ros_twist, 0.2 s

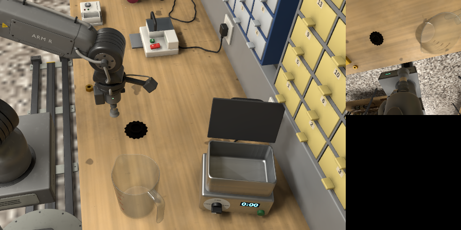R 379 -57 236, 0 0 -100, 0 -100 0, 40. Camera 365 -682 929, 17 64 -75, 98 -21 4

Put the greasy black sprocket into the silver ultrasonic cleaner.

twist: {linear: {x: 0.080, y: 0.161, z: -0.149}, angular: {x: 0.00, y: 0.00, z: 0.00}}
gripper: {position: 0.040}
